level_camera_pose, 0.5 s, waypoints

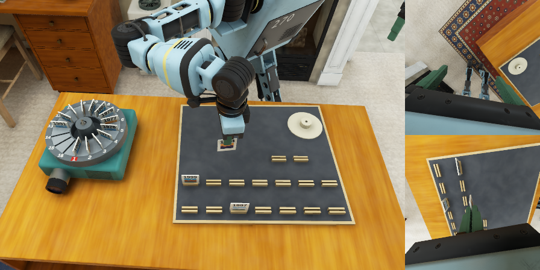R 64 635 469, 0 100 0, -11 0 99, 2. L 605 534 802, 0 100 0, -83 0 -56, 110. Base. Camera 818, 0 80 60, 100 0 0
R516659367500600500489500599002 L651634450500600500417500444110 B500500500

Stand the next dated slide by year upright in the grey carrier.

R469655374500600500481500598000
